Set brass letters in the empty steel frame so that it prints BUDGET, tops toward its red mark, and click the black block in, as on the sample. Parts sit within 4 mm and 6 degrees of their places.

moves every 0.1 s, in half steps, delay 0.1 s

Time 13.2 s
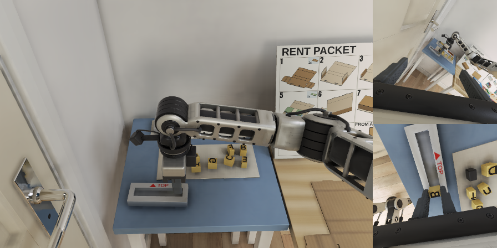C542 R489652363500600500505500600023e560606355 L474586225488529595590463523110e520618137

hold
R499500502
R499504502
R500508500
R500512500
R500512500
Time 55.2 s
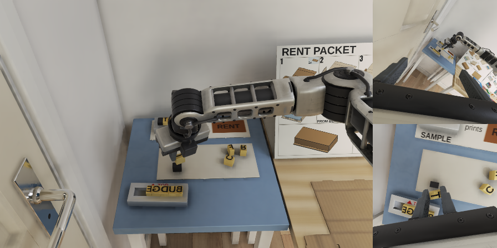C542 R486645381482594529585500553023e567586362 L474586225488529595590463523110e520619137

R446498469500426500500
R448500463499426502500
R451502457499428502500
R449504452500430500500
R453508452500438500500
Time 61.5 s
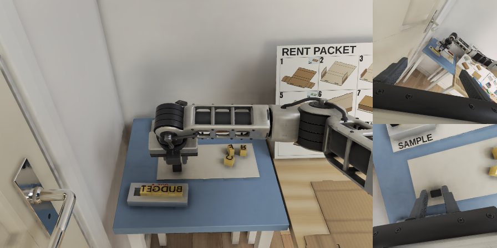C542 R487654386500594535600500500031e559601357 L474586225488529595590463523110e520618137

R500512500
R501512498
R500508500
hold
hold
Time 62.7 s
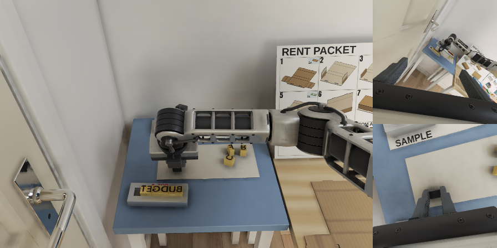C542 R487657386500594535600500500023e559602356 L474586225488529595590463523110e520619137

R496454498500492500500
R492454492500480500500
R483462484500462500500
R469472472500444500500
R460482466500434500500
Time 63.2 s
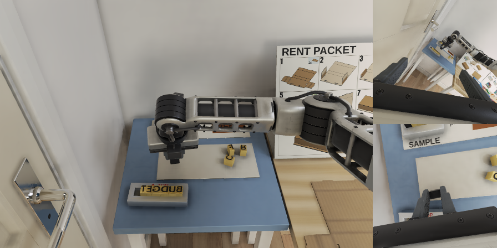C542 R486647384494593535599500515023e560597359 L474586225488529595590463523110e520619137

R458490465500428500500
R460496466498426499500
R462498467498426499500
R461498468499426502500
R459498468499426502500
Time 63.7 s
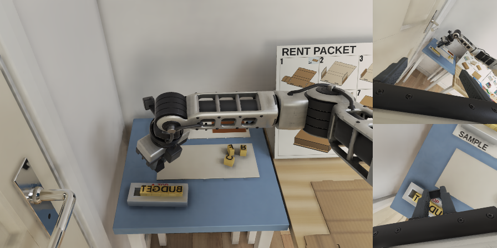C542 R474644374473594522564500577023e561594360 L474586225488529595590463523110e520619137

R456502464500428500500
R455506462500430500500
R462510467500444500500
R471516477502462501500
R482518486502478501500
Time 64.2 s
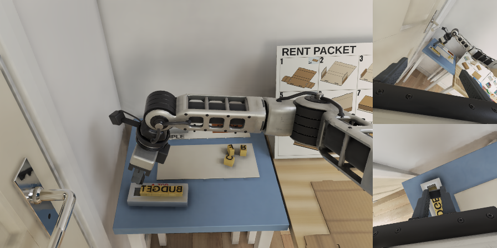C542 R464645366465594504514500599023e555598357 L474586225488529595590463523110e520619137

R493516495
R500510500
hold
hold
hold
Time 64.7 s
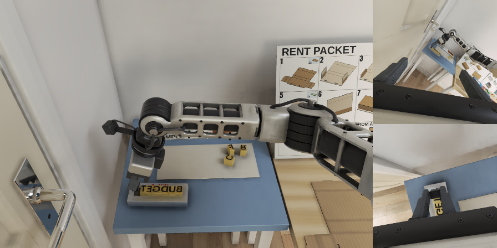C542 R462649365465594502504500600023e553600356 L474586225488529595590463523110e520619137

hold
R503504499
R503506499500502500500
R500508500
R500510500
R500512500
R500512500
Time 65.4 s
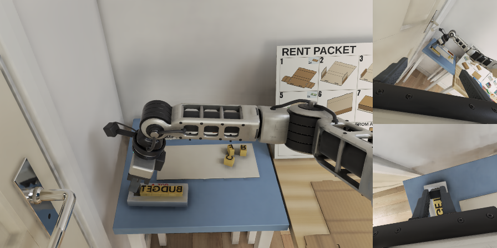C542 R462651364465594502505500600023e553601356 L474586225488529595590463523110e520619137

R498512499
R500512500
R500512500
R500512500
R500512500
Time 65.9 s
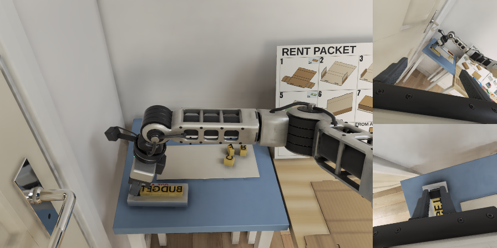C542 R462654364465594502505500600023e553602355 L474586225488529595590463523110e520619137

R500512500
R500512500
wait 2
R502504501
R502500501
R500498500
hold
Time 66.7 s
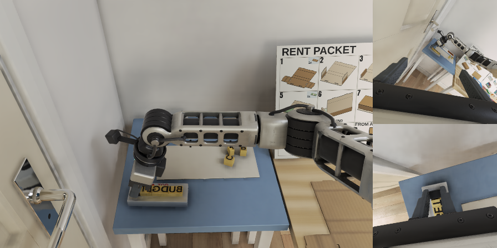C542 R462655364465594502505500600023e553603355 L474586225488529595590463523110e520619137

R500496500500500500500
hold
hold
R502498501500500500527
hold
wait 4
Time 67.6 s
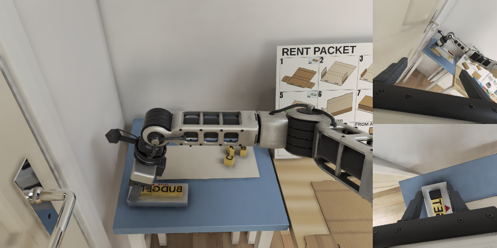C542 R462655365465594502505500600050e553603355 L474586225488529595590463523110e520618137

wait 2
R501490498
R502470496e501494503
R509444493505502498500e507482509
R525426487513504495500
R540422478519508491500
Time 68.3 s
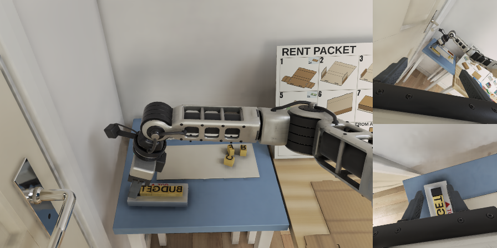C542 R464647363466594505506497600050e555598357 L474586225488529595590463523110e520619137

R554434469522508490500
R555452467518506493500
R545468471510504496500
R528484479
R513496490
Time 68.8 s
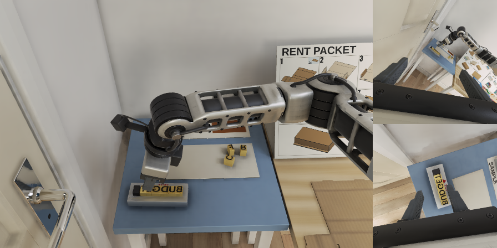C542 R476633356472594521511482598050e562586361 L474586225488529595590463523110e520619137

hold
hold
hold
hold
hold
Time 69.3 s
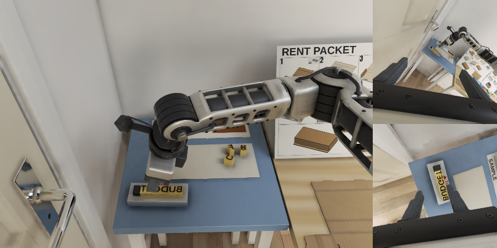C542 R477633355472594520511482598050e562586362 L474586225488529595590463523110e520619137

hold
hold
hold
hold
hold
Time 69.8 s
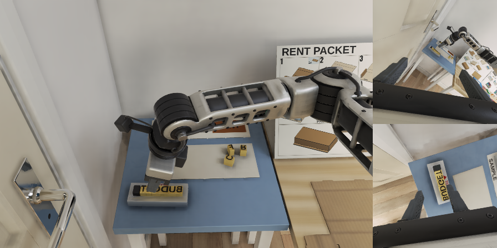C542 R477633355472594520511482598050e562586362 L474586225488529595590463523110e520619137

done
